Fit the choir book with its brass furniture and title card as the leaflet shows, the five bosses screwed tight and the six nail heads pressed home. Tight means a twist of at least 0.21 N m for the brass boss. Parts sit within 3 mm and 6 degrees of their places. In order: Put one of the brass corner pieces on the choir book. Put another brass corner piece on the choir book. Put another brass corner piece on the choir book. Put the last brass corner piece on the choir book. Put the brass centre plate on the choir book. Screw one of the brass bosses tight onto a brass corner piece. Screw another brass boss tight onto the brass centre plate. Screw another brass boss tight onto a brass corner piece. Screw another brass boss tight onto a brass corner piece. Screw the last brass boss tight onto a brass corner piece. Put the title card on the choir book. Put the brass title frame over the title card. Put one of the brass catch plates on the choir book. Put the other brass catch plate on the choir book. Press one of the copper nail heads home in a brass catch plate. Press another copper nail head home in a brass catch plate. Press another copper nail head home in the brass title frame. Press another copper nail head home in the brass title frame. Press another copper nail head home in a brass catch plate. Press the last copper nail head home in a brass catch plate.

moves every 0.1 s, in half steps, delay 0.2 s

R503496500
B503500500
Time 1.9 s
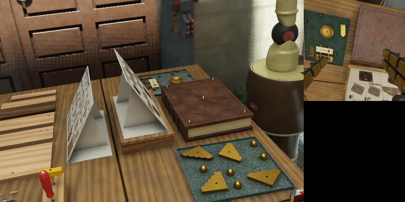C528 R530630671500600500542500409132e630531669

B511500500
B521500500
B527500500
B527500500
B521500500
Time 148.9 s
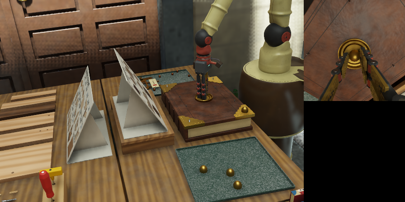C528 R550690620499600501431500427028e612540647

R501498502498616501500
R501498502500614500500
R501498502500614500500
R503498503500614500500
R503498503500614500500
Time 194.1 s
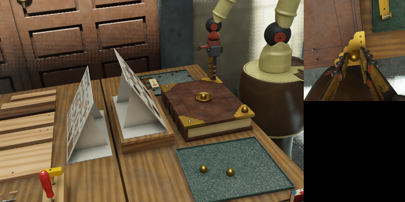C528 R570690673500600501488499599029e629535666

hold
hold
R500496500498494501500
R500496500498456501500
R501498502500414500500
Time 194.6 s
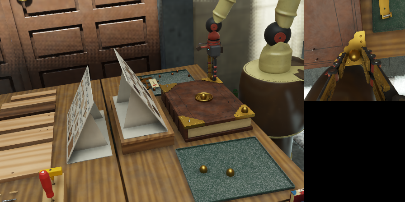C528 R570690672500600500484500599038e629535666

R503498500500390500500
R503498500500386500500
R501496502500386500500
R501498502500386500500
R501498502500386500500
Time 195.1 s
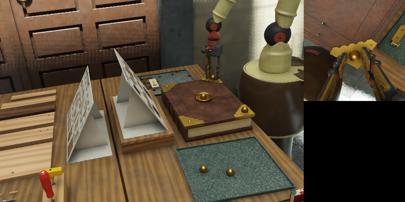C528 R570690673500600500415500552038e629535666

R501498502500386500500
R501496502500386500500
R503496500500386500500
R503498500500386500500
R503498500500386500500
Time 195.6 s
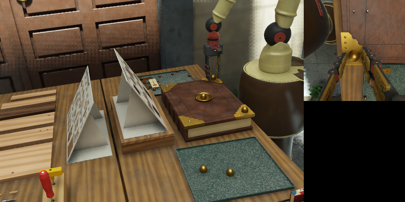C528 R570690673500600500415500447038e629535666

R503498500500386500500
R503496500500384500500
R501498502500384500500
R501498502500386500500
R501498502500386500500
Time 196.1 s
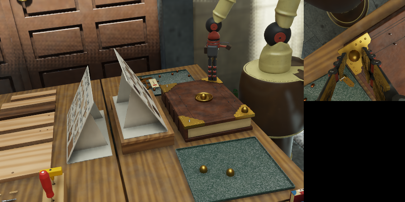C528 R570690673500600500490500401038e629535666

R503496500500386500500
R503498500500386500500
R503498500500386500500
R501498502500386500500
R501498502500386500500
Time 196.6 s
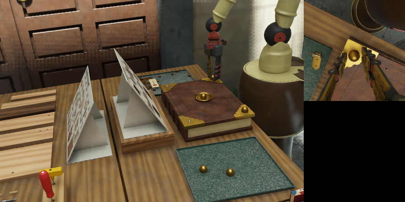C528 R570690673500600500578500438038e629535666

R501498502500386500500
R503498500500386500500
R503496500498386501500
R503496500498392501500
R501496502500430500500
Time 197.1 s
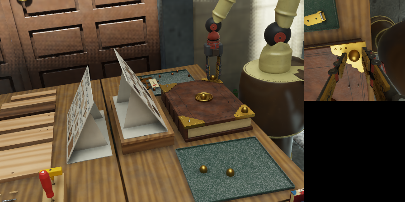C528 R570690672500600499591500542038e629535666

hold
R500498500500496500500
hold
hold
hold
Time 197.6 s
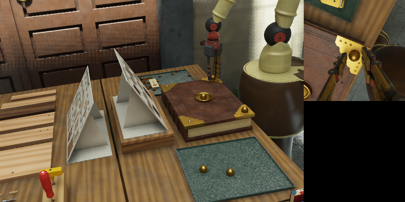C528 R570690672501600500580500560038e628535666

R503498500500500500480
hold
hold
hold
hold
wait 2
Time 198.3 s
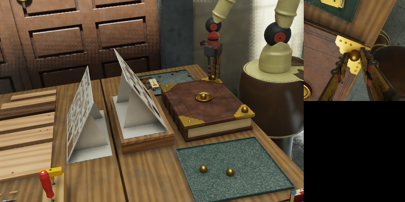C528 R570690672501600500580500560029e628535666

hold
R504496502500524500500
R504496502500566500500
R504496502500600500500
R504496502500614500500
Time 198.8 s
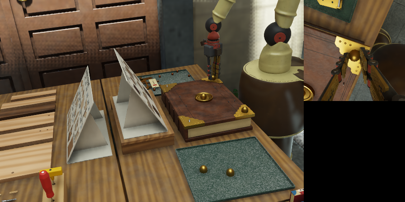C528 R569690672500600500594500535028e629535666

R506496501500616500500
R504496499500616500500
R504496499500616500500
R504496499500616500500
R504496499500616500500
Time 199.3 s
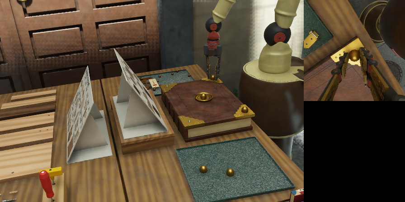C528 R569690673500600499586500448028e629535666

R504496499500616500500
R504496499500616500500
R504496499500616500500
R504496499499616498500
R504496499499616498500
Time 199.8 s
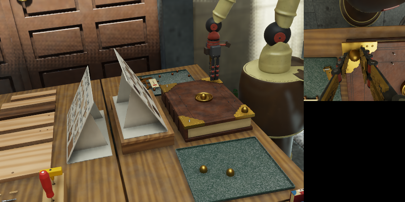C528 R569690673499600500502500400028e629535666

R504496499500616500500
R503496497500616500500
R503496497500616500500
R502496499498616501500
R502496499498616501500
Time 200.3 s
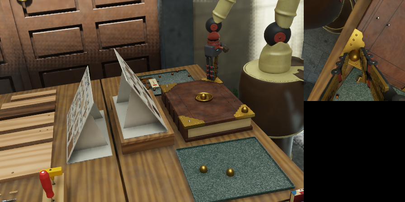C528 R570690673500600501416500445028e628535666

R502496499498616501500
R502496499498614501500
R502496499498614501500
R502496499500614500500
R500496500500616500500
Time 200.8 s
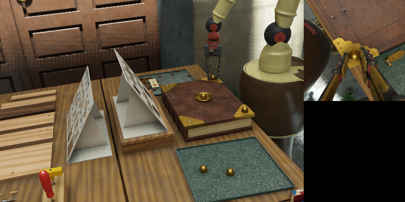C528 R570690673500600500414500550028e628535666

R500496500500616500500
R500496500501614502500
R501496502501590502500
R501496502501548502500
hold
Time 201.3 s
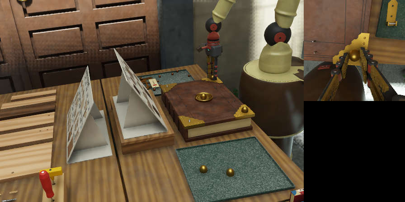C528 R570690672501600500486500599028e628535666

hold
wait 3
R501496502500500500515
R501496502500500500510
hold
hold
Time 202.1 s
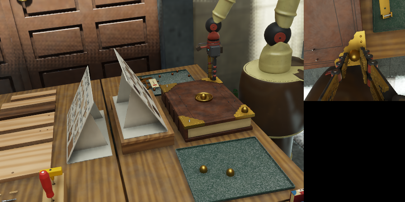C528 R570690672501600500488500599029e628535666

hold
hold
R503498500500492500500
R503498500500456500500
R503496500500414500500
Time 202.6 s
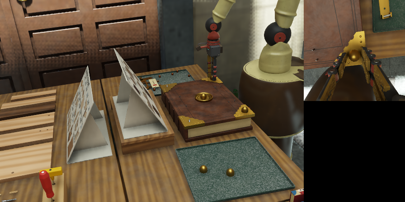C528 R570690673501600500483500599038e628535666

R501496502500390500500
R501498502498386501500
R503498500498386501500
R503498500500386500500
R503498500501386502500
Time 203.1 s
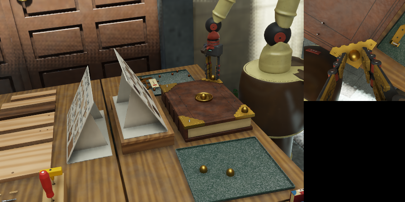C528 R570690673500600500415500552038e628535666

R501498502500386500500
R501498502500386500500
R501496502500386500500
R503498500500386500500
R503498500500386500500
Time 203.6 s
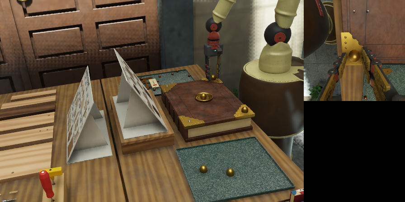C528 R570690673500600500415500447038e628535666

R502498499500386500500
R500496500500386500500
R501496502500384500500
R501498502500384500500
R503498500500386500500
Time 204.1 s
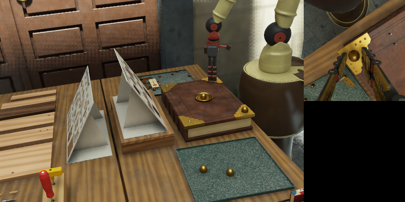C528 R570690673500600500500500400038e628535666

R502498499500386500500
R503498500500386500500
R501498502500386500500
R501496502500386500500
R501496502500386500500
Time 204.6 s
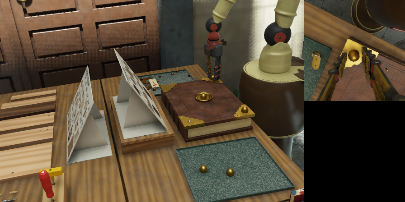C528 R570690672500600500578500438038e628535666

R501498502500386500500
R501498502500386500500
R502498499498386501500
R503496500498392501500
R503496500500430500500
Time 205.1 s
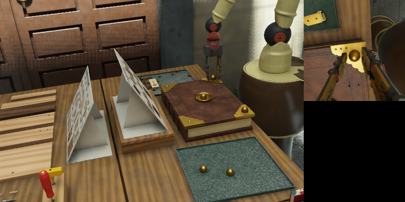C528 R570690672500600499591500542038e628535666

hold
R500498500500496500500
R501498502
hold
hold
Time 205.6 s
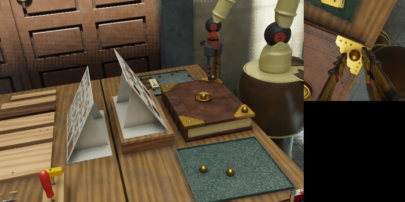C528 R569690672501600500580500560038e628535666

hold
R503496500501500502480
hold
hold
hold
hold
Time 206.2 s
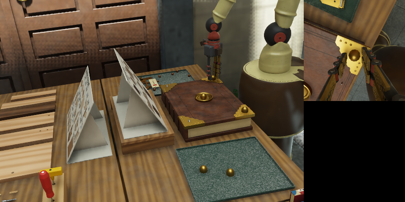C528 R570690672500600500580500560037e629535666

hold
hold
hold
R504498502500508500500
R504498502500546500500
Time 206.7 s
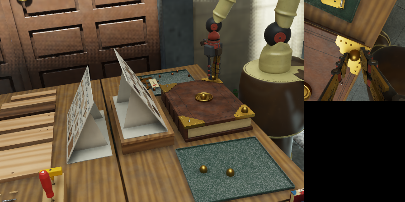C528 R570690672500600500580500560028e629535666

R504498502499588498500
R504498502499612498500
R504498502500616500500
R504498502500618500500
R504498502500618500500
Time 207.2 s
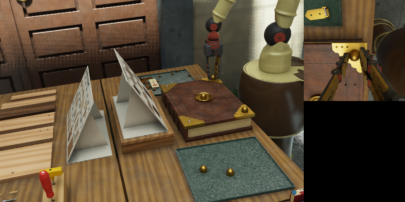C528 R569690672500600500600500494028e629535666

R505498503500618500500
R504498502500618500500
R504498502500618500500
R506498501499618498500
R506498501499618498500
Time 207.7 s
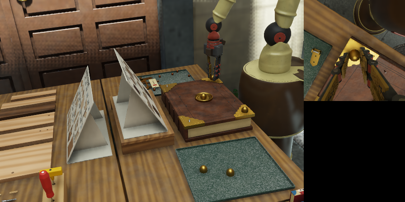C528 R569690673499600500556500417028e629535666

R504498499500618500500
R504498499500616500500
R504498499500618500500
R504498499498618501500
R503498500498610501500
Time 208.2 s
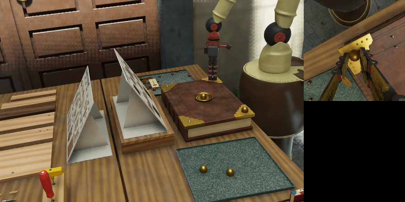C528 R570690673500600501458500409028e629535666

R501498502500572500500
R500498503499532498500
hold
R501498504500504500500
hold
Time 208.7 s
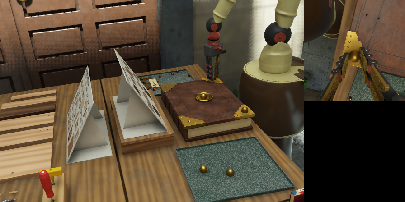C528 R570690672500600500413500450028e628535666

hold
R501498504500530500500
R501498504500552500500
R503498503502544499500
hold
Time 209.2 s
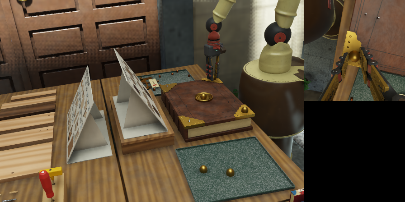C528 R570690673500600499408500461029e628535666

R503498500500504500500
hold
hold
R502498499500502500515
R502498499500502500514
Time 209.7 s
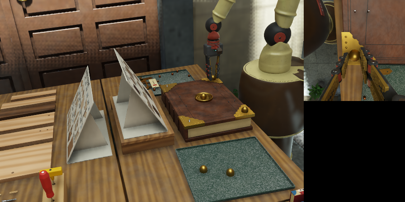C528 R570690673500600500404500473028e628535666

hold
hold
hold
hold
hold
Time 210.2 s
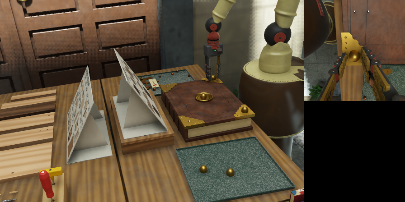C528 R570690673500600500403500474042e628535666

hold
R503468500
R503440495500498500500
R502426470500490503500
R502436439500480500500
R497460407500470500500
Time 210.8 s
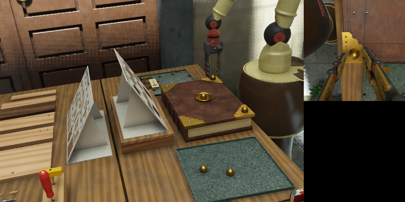C528 R570681671499600500404499472042e637532665

R493484390499462498500
R491500384499458498500
R491502384497458500500
R493500384497458500500
R495498383497458500500
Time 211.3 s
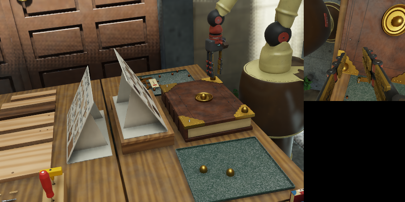C528 R568677647500600502415501447042e637531661

R498498383496458498500
R498500383496460498500
R496500384494460499500
R496498384496458501500
R496500384497458500500
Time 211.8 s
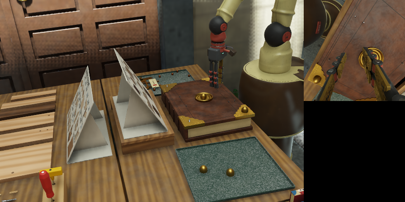C528 R566677615500600502442501418042e629533652

R495502383497458500500
R494504381496458498500
R492504380496458498500
R492502383497458500500
R493502384497458500500
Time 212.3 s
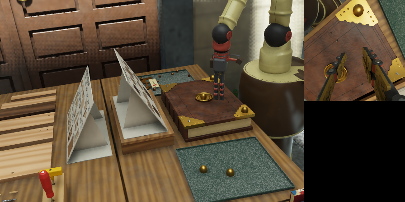C528 R565678585500600501475501403042e620537637

R495500386496458501500
R495498386497458500500
R495496386497458500500
R496498384497458500500
R498498386497458500500
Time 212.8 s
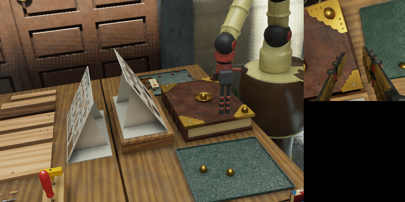C528 R563678555500600501511501401042e614545620

R496498384497460500500
R495500383497460500500
R493502384497460500500
R495502386496458501500
R494504389496458501500
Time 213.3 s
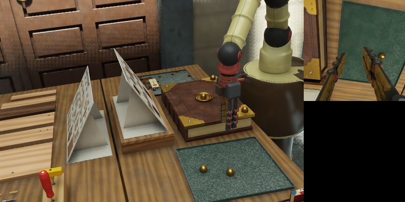C528 R561679528500600501542501409042e610556601

R494528404498458501500
R495556421498460501500
R497580448498468501500
R497584471497478500500
R498574491
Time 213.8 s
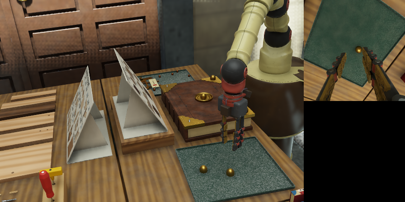C528 R560687502500600501571501430042e605574584

R500558500496496501500
R501532504
R501510504498500501500
hold
hold
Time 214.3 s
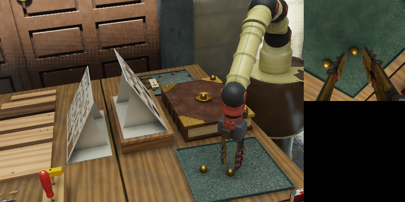C528 R559703500500600500576500436042e604581581

hold
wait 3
R501494504
hold
hold
hold
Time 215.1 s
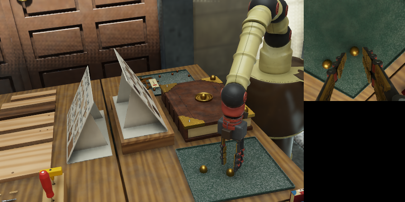C528 R559702500500600500576500435042e604581581

R500514503
R501530502
R503542503
R503536503
R502524506
hold
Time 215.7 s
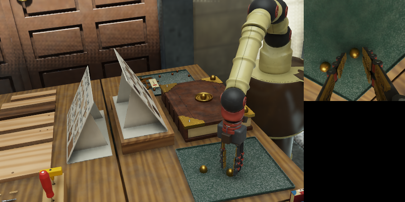C528 R559709500500600500576500435042e603585579

hold
hold
hold
R500496500
R500496500500500500477
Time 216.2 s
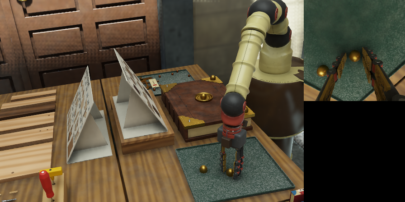C528 R559711500500600500576500435042e602585579

hold
hold
hold
hold
hold
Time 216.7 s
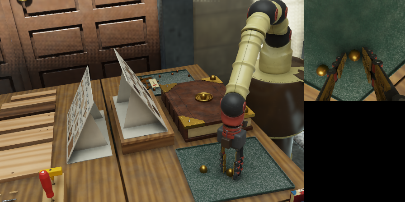C528 R559711500500600500576500435038e602586579

hold
hold
hold
hold
hold
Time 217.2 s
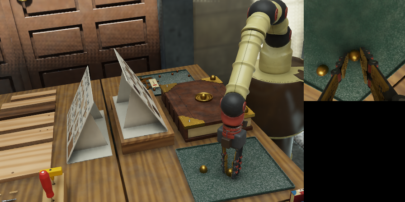C528 R559711500500600500576500435029e602586579

hold
R503472503
R501446502
R500416500
R500404503500498500500
R498394501500492500500
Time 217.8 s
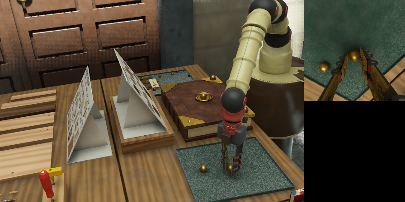C528 R559700499500600500576500435029e604581581

R497396505500482500500
R492410525500474500500
R485426548502468499500
R478454575502464499500
R471478591500462500500
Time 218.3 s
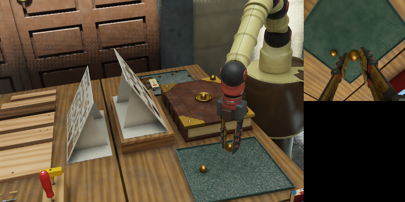C528 R557679505500600499588500452029e606568589

R470496599500464500500
R470498599500464500500
R471498598503464500500
R471496598503464500500
R473496597503464500500
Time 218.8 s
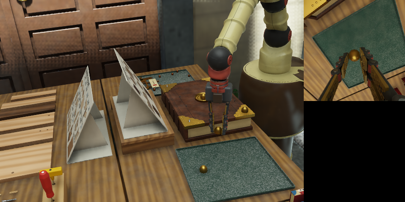C528 R550678527500600499598499480029e604558603

R471498598501464502500
R471498598501464502500
R469496598500464500500
R469494598500464500500
R471496598503464500500
